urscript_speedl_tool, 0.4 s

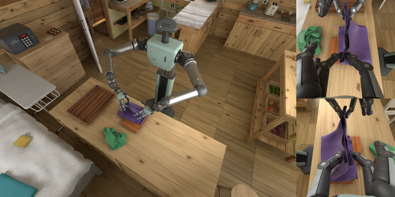R -166 1081 742, 54 74 -40, -51 -9 -86, 1, tips 0 -8 146, 23 78 145, 0 11 147, -23 87 141. L -43 1081 670, -61 74 29, 52 9 85, 0, tips 0 7 146, 23 -77 145, 0 -11 148, -23 -77 145. Base. Camera 1312, 2 80 60, 100 -2 0

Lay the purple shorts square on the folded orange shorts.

speedl(in_tool([-0.066, 0.083, 0.068, -0.03, -0.01, -0.04]), a=5) # right
rq_move(255) # right
set_thumb([0.000, 0.000, 0.000]) # right
set_index([0.000, 0.000, 0.000]) # right
set_middle([0.000, 0.000, 0.000]) # right
set_ring([0.000, 0.000, 0.000]) # right
speedl(in_tool([-0.060, -0.084, 0.067, 0.05, -0.01, 0.04]), a=5) # left
rq_move(255) # left
set_thumb([0.000, 0.000, 0.000]) # left
set_index([0.000, 0.000, 0.000]) # left
set_middle([0.000, 0.000, 0.000]) # left
set_ring([0.000, 0.000, 0.000]) # left
set_base([0.000, 0.000, 0.000])
